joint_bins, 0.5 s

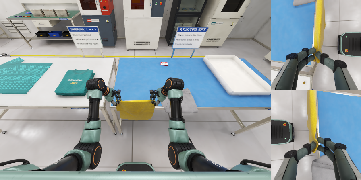R joints 17 -7 101 12 -105 4, 532 -123 180, 19 33 -92, 98 0 20, 1, tips 0 -8 143, 12 11 146, -12 9 145. L joints 17 -6 100 16 -104 5, 533 120 179, 19 -37 -91, -98 0 -20, 0, tips 0 8 143, 12 -8 145, -12 -9 145. Torso joints 824. Base. Head 0 50. Camera 130 0 781, 64 0 -77, 0 -100 0

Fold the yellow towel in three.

152 126 94 117 130 130 0 128 128 128 128 128 128 128 128 128 153 124 94 113 129 128 0 128 128 128 128 128 128 128 128 128 128 128 128 128 128 128
